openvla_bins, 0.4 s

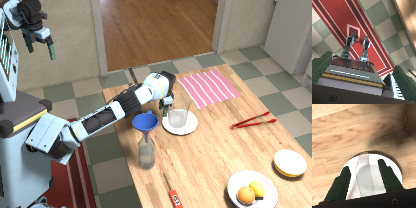R 37 37 1671, -7 75 65, -30 -64 71, 50. L -494 -220 1356, -1 74 68, 90 30 -31, 110. Camera 2188, 1 -74 -68

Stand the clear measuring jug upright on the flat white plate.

125 110 109 128 128 128 116 128 128 128 128 128 128 255
